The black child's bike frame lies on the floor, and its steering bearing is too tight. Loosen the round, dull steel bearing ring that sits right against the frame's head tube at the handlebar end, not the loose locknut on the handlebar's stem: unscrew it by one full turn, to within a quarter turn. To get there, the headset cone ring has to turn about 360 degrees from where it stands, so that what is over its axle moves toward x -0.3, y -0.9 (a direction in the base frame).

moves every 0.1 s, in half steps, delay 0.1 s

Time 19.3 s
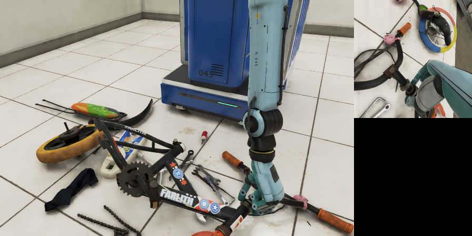C532 R549655373456589505567537435019t517531647i519581648m507554575r488551567l474550561e548491429

R498500501483502485500
R498500501483502485500
R497500503485502486500e478502498
R499500504486502484500
R499500504486502484500
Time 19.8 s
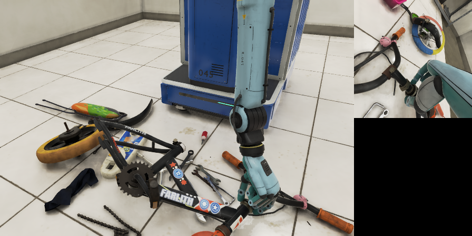C532 R548654373466594495568521430019t518531647i520581649m507554575r488551567l474550561e543490430

R499500504483502485500
R499502504483502485500
R499502504483502485500
R497500503484502483500
R497500503484502483500
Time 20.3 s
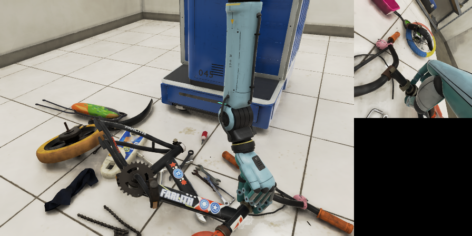C532 R548654373477596484569504427019t518531647i520581649m507554575r488551567l474550561e539492431

R497500503485502486500
R497500503485500486500
R499500502483500485500
R499502502484502483500
R499502502484502483500
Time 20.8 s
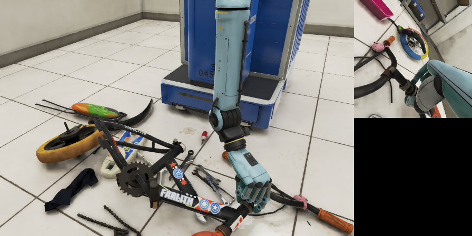C532 R548654373487595473567488427019t518531647i520581649m507554575r488551567l474550561e534496433

R498502501483502485500
R499502502483502485500
R499502502483502485500
R499502502483502485500
R499502502483502485500
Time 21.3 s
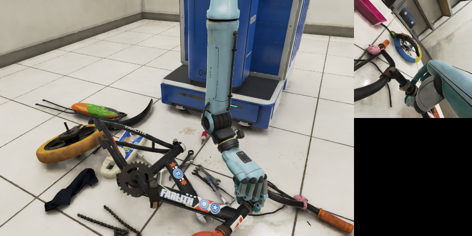C532 R548654373497592461563472428019t518531647i520581649m507554575r488551567l474550561e529503436

R499502502483502485500
R498502501486502484500
R499502502485500486500
R499502502487500488500
R502502501490500491500t505532489
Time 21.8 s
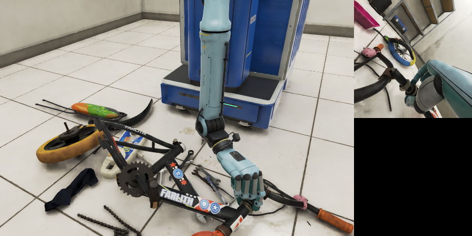C532 R548655374507587451558457431019t518531647i520581649m507554575r488551567l474550561e526510440

R502502501493500494500
hold
R502500499499500498500
R502500499
hold
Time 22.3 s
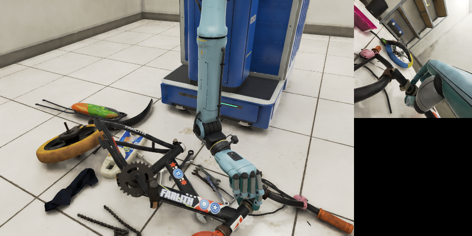C532 R548655374510584447556451433019t519531647i520581649m507554575r488551567l474550561e525514442

hold
R500500500
hold
hold
hold
R500500500
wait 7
Rt504526492i501477493
Rt501510498i500491498
Rt500499500i501500500
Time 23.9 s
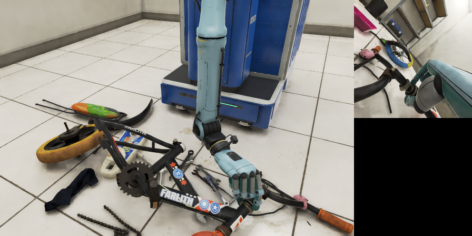C532 R548655374511584447556451433019t519531647i519582649m507554575r488551567l474550561e524514442

Ri501500500
Ri501500500
Rt501500500i500501500
Rt500498500i500502500
Rt500492500i500507500m500499503r500499502l500499502
Rt499488500i499511500m500499507r500498505l500499504
Rt499491500i498508500m500500507r500499504l500499503
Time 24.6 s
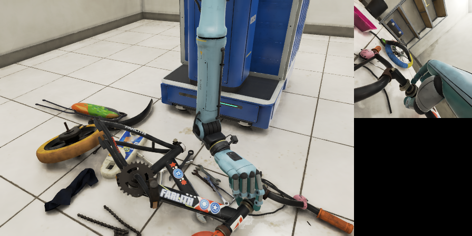C532 R548655374511584447556451433026t519526648i520587649m507554576r488551567l474549561e524514442

Ri499503500m500500507r500498507l501498506
Ri499499500m500499506
Rm500499505r500499506l500500503
R502498501501500502500t500501500r500500503l500500502
R504498501505500505500
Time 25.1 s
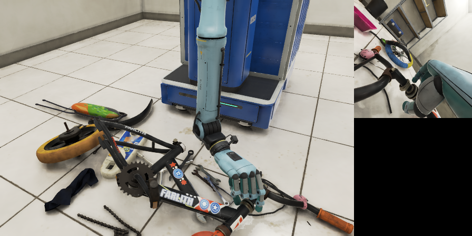C532 R548655374511584447556451433038t518517648i518593649m507552587r488548577l474547569e524514442

R504496499510498511500m500500501
R504498499515498514500l501500501
R503496495520498520500
R505498495523496523500
R504496493525496523500
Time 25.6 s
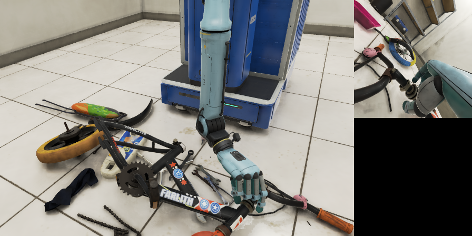C532 R548655374504589454560461430037t518518648i518593649m507552588r488548578l475547570e527508439

R503496495527496524500
R504496493528496526500
R506496493528496526500
R506496493526496526500
R505498497526496526500
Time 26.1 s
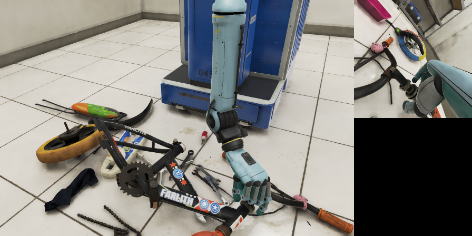C532 R548655373486596474568490427037t518518648i518593649m507552588r488548578l475547570e535495432

R505498495526496526500
R505498495528496526500
R506498493526496526500
R505498495526498526500
R505500495526496526500
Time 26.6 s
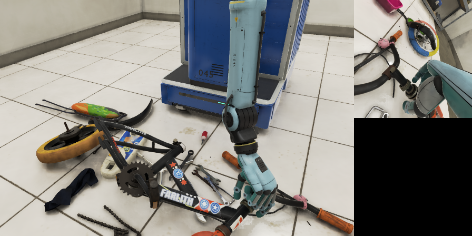C532 R548655373470595491569515429037t518518648i518593649m507552588r488548578l475547570e541490429

R506500493526496526500
R507502496526496526500
R507502496526496526500
R507504496526498526500e537526502
R506504493526496526500e536530495
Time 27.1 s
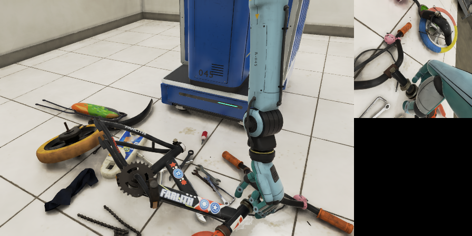C532 R549655373452588508566541437037t518518648i518593649m507552588r488548578l475547570e550491429

R506502491526496526500
R505504495526496526500
R505504495526496526500
R503504497526496526500
R503504497526496526500
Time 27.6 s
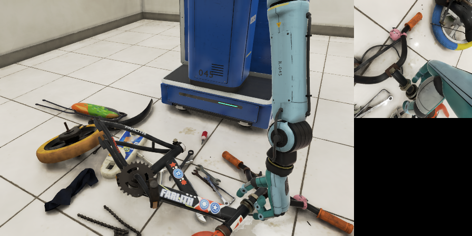C532 R549655373436574523557565450037t518518648i518593649m507552588r488548578l475547570e557499427

R503504497524496525500
R505504497523496523500
R505504497520498520500
R502504499515498514500
R502504499511498511500
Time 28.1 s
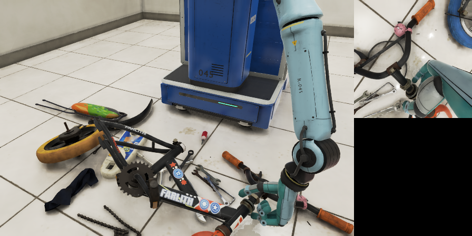C532 R549655372424555535544583466037t518518648i518593649m507552588r488548578l475547570e564516428

hold
hold
hold
hold
Rt500501500i500499500
Rt500504500i500495500
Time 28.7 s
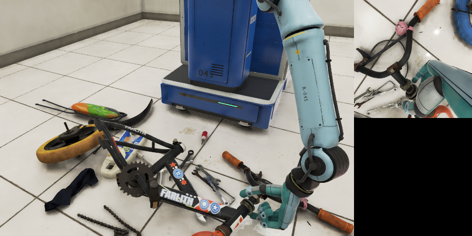C532 R549655372421550536541586470037t518518648i518593649m507552588r488548578l475547570e564519428

Rt500508500i500492500
Rt500510500i500490500
Rt500510500i500490500
Rt500507500i500495500
Rt500498500i500499500
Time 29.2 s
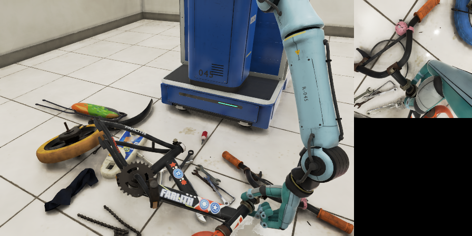C532 R549655372421550536541586470021t518528648i518583649m508552588r488548578l475547570e564519428

Rt501509498i502489497m500500498r500500499l500500499
Rt502522494i503477493m500500496r500500496l500500497
Rt503532490i505468489
Rm500500496r500500496l501501497
Rt503531490i504468489m500500496r500500497l501501497
Rm500500496r500500497l501501497
Rm500500496r500501497l500501497
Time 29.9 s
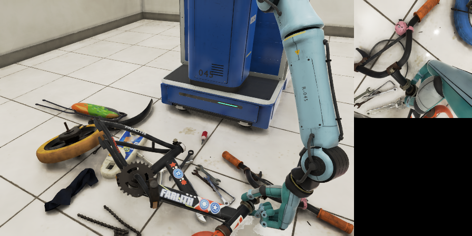C532 R549656372421550536541586470018t518530647i518580649m508552582r489548573l475548565e564519429

Rt503528491i505472490m500500496r500501497l500500497
Rt503525493i505474492m500500497r500501497l500501497
Rt503523494i504477493m500501497r499501497
Rt502521494i503478493
Rt502523493i503476492m500501498r499502499l500501499
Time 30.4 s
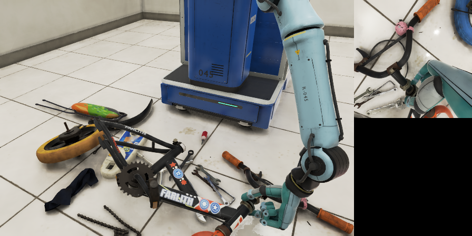C532 R549655372421550536541586470019t518530648i518580649m508553576r488549568l474549561e564519428

R499498502498500499500t503530490i504469489r500502499
R498498501497500497500t503531490
R498496501493502494500i505468488r500501499
R498496501490502491500
R498494501487502488500
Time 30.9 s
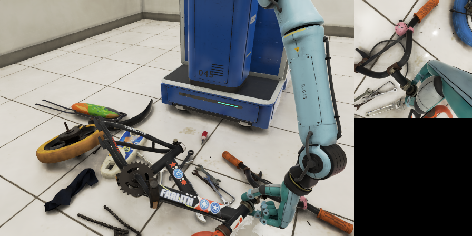C532 R549655373423553535543584467019t517530647i517581649m508554575r488551567l474550560e564517428

R498494501484502483500
R495494503482504483500
R495492503480504482500
R495492503482504483500
R495492503482502481500
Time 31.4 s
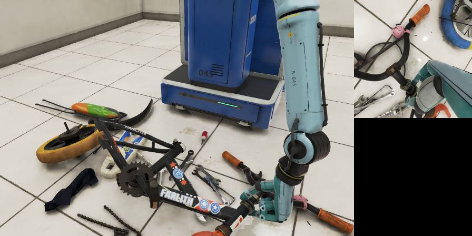C532 R549655373430566528552574456019t517531647i517581649m508554575r488551567l474550560e561506426

R495494503482502481500
R495494503480504482500
R495494503480504482500
R495494503482504483500
R495494503482502483500
